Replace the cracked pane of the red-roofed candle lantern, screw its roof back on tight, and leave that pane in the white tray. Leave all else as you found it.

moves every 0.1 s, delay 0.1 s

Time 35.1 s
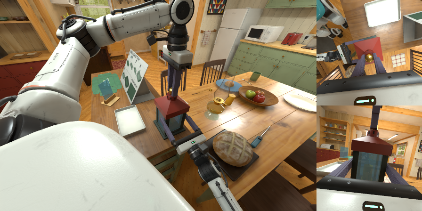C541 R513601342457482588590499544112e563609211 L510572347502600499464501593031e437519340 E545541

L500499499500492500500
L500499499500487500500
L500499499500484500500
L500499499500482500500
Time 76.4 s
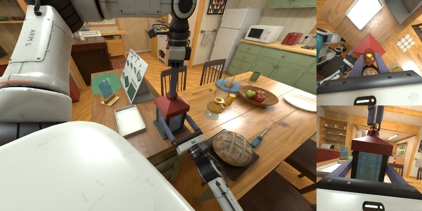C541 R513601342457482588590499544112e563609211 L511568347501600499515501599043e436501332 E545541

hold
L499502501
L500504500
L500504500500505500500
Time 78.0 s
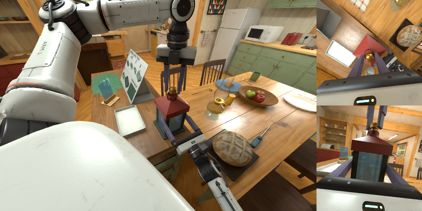C541 R513601342457481588590499544112e563609211 L511570345499600500592501460043e436509337 E545541

L500499499501551500500
L500500500501551500500e501505502
L500500500500551501500
L500500500500551501500
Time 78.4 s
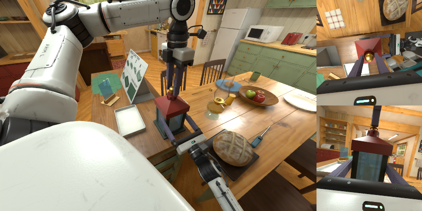C541 R513600342457482588590499544112e563608211 L510570345499600501536501407043e436511338 E545541

L500500500500551500500e500504502
L500501500500551500500
L500500500500551500500
L500500501500551500500e500504502
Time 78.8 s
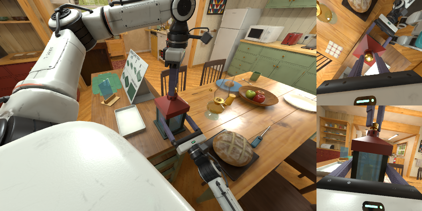C541 R513601342457482588590499544112e563609211 L509570345500600502460501408043e437514339 E545541

L500500501500551499500
L500500500500551500500
L500500500501551500500e501504501
L500500500500551500500
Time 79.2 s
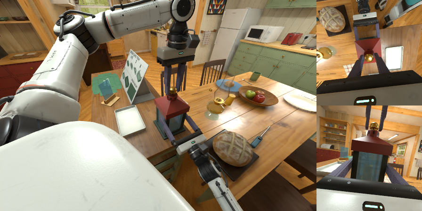C541 R513601342457482588590499544112e563609211 L509570346501600501407501463043e437517340 E545541

L500500500500551500500
L500500500500551500500e500503501
L500500500500551500500
L500500499500550500500
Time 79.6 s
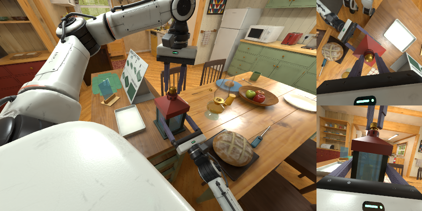C541 R513601342457482588590499544112e563609211 L510570347502600500408501540043e438518340 E545541

L500501500500549500500e500503501
L500501500500542500500
L500500500500531500500
L500500500500518500500
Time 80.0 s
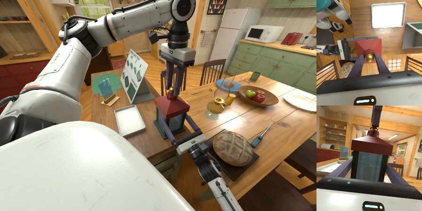C541 R513601342457481588590499544112e563609211 L510570347501600499454501589043e438520341 E545541

L500500500500507500500
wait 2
L500500500500500500460
L500500500500500500460
L500500500500500500460
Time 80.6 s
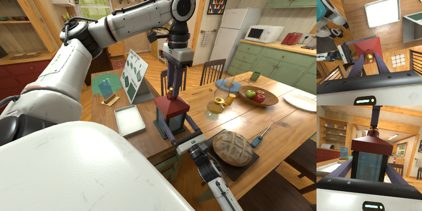C541 R513601342457481588590499544112e563609211 L511570347501600499464501593043e438520341 E545541

L500500500500500500466
L501500499500499500500
L501500500500495500500
L501500500500490499500
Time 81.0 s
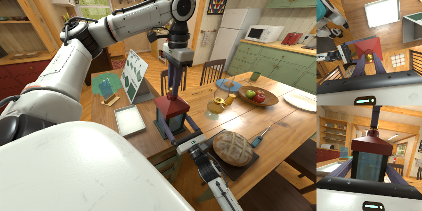C541 R513601342457481588590499544112e563609211 L511570347501600499463501593030e438520341 E545541

L500500500500483499500
L500500500500477500500e499496499
L500500500499471500500
L500500500499466500500
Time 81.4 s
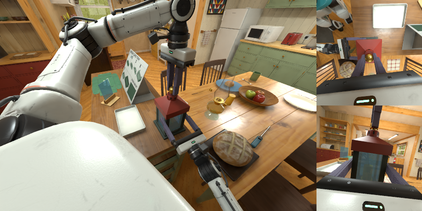C541 R513601342457481588590499544112e563609211 L510570347501600500442501581030e438520341 E545541

L500500500500464500500
L500500500500463500500e498495498
L500500500500463500500
L500500500500464500500
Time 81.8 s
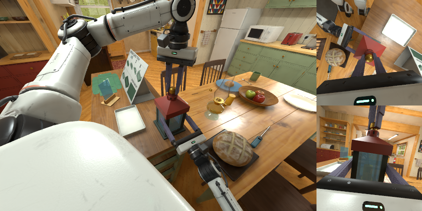C541 R513601342457481588590499544112e563609211 L510570347501600500408501540030e438518340 E545541

L500500500500464500500
L500500500500465500500e498495498
L500500500500471500500
L500500501500476500500
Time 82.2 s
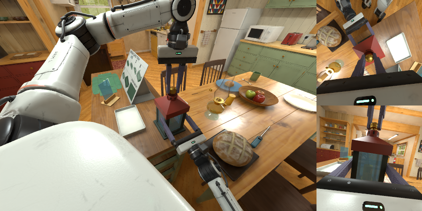C541 R513601342457481588590499544112e563609211 L509570346501600501401501486030e437517340 E545541

L500500501500473500500
L500500501500467500500
L500500501500464500500e498495498
L499500501500464500500
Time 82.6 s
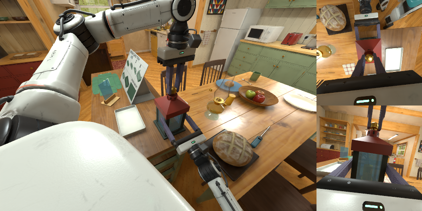C541 R513601342457481588590499544112e563609211 L509570346501600501416501445030e437516340 E545541

L499500501500464500500
L499500501500463500500
L499500500500463500500e499495498
L499500500500464500500
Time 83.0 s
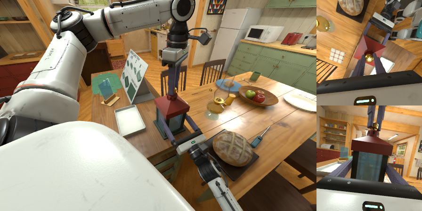C541 R513601342457481588590499544112e563609211 L510570345500600501458501409030e437515339 E545541

L499500500500464501500
L499500500500464501500
L499500500500464500500e500494497
L499500500500465500500
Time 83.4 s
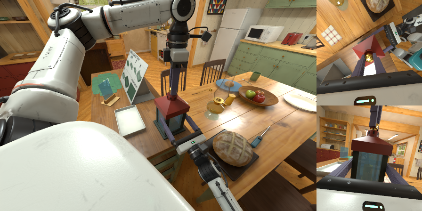C541 R513601342457481588590499544112e563609211 L510570345499600501513501401030e437513338 E545541

L499500500500471501500
L499499500500476501500
L499499500500473500500
L499500500500468500500e499495498
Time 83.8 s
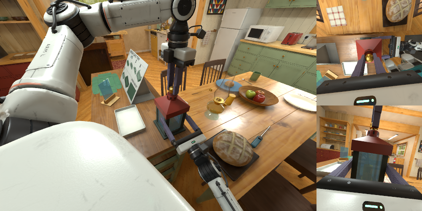C541 R513601342457481588590499544112e563609211 L511570345498600501556502417030e437511337 E545541

L499500499500465500500
L499500499500464500500
L499500499499464500500e500494497
L500499499499463500500
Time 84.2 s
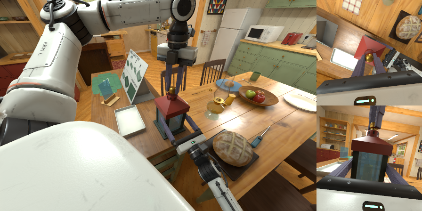C541 R513601342457481588590499544112e563609211 L511570345499600501590501456030e436510337 E545541

L500499499500463500500
L499499499500464500500
L499499499499464500500e500494497
L499500499499464500500
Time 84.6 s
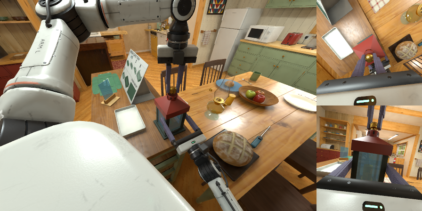C541 R513601342457481588590499544112e563609211 L512570346499600500599501511030e436508336 E545541

L500500499500464500500
L500500499500465500500
L500499499500471500500e501493497
L500499500500477500500
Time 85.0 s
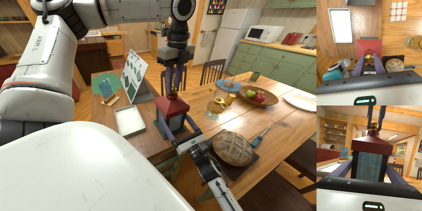C541 R513601342457481588590499544112e563609211 L512570346500600499579501561030e436505335 E545541

L500499500500474500500
L500500500499468500500
L500500500500469500500e500494496
L500499500500474500500
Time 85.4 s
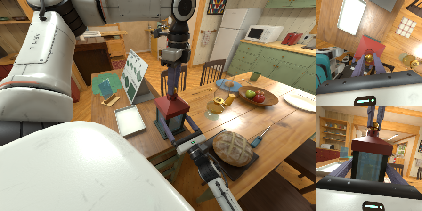C541 R513601342457481588590499544112e563609211 L511570347500600498546502589030e436504334 E545541

L500499500500481500500
L500500500500487500500
L500498499500493500500
L500496499
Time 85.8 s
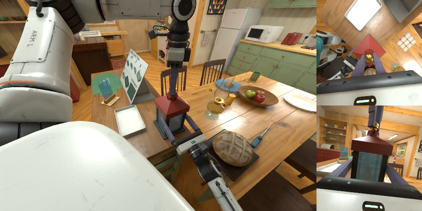C541 R513601342457481588590499544112e563609211 L511570347500600498517502599030e437502333 E545541

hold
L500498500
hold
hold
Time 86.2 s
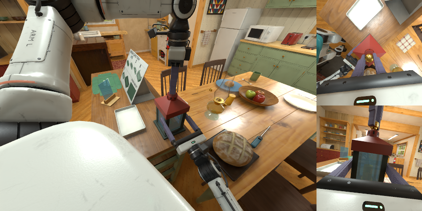C541 R513601342457481588590499544112e563609211 L511569347500600498515502599030e437501332 E545541

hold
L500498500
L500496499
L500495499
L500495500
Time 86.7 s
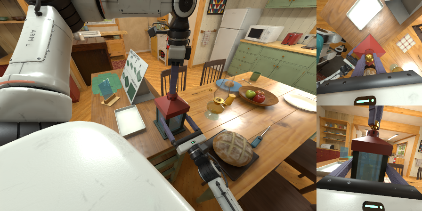C541 R513601342457482588590499544112e563609211 L511568347500600498515502599032e437501332 E545541

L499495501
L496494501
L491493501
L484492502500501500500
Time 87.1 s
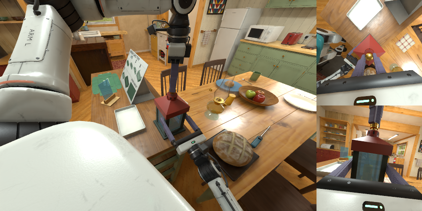C541 R512601342457482588590499544112e563609210 L511566347501600498515502599030e436501332 E545541

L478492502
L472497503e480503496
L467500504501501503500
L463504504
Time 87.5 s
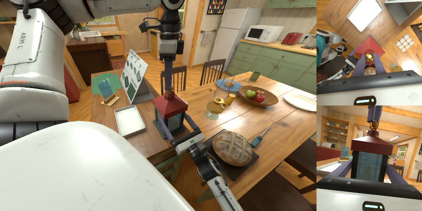C541 R511600343455481587589494545112e563608212 L505564347504600498516501599031e428503331 E545541

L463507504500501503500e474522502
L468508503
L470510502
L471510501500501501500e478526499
